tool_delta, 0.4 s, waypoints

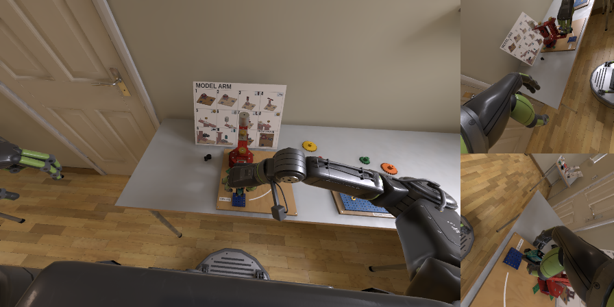R 32 478 242, 2 97 22, -99 -1 12, 44, tips 15 17 124, 24 76 126, 6 76 125, -10 41 65, -22 39 59. L -447 315 169, 0 100 0, -71 0 -70, 61, tips 15 -9 125, 24 -85 125, 7 -84 125, -10 -40 66, -22 -40 59. Base. Head 5 50. Camera 1395, 0 77 64, 100 0 0

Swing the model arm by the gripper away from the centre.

R505498518500496496501t500500500i500500500m500500500r500500500l500500500 L500500500t500500500r500500499l500500499 B500500500 E499500
